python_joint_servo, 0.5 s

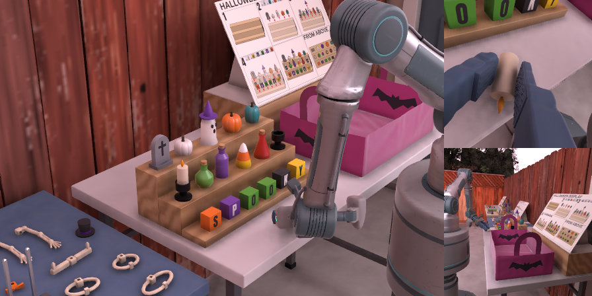R joints -68 48 123 -58 64 -9, 329 234 38, 56 -66 -50, -77 -64 0, 24. Torso joints 99. Base. Camera -345 1408 861, 54 -72 -43, -80 -60 -1
arm.servo_j([-1.188, 0.836, 2.146, -1.012, 1.125, -0.151])
arm.gripper.move(0.024)
torso.move(0.099)
base.move(0.000, 0.000, 0.000)

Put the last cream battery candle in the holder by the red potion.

arm.servo_j([-1.188, 0.726, 2.171, -0.979, 1.175, -0.229])
arm.gripper.move(0.013)
